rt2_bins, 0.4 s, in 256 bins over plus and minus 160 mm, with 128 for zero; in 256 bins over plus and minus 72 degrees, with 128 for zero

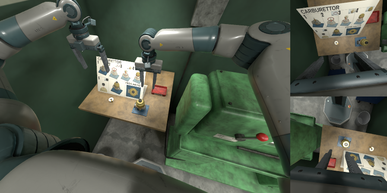R 542 142 1114, 0 0 -100, -8 100 0, 56. L 500 435 1203, 0 0 -100, 9 -100 0, 128. Base. Head 18 52. Camera 128 27 1561, 58 19 -79, 31 -95 0

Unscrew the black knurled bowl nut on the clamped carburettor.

0 117 153 86 128 128 53 144 128 128 128 128 128 128 0 128 128 128 128 128
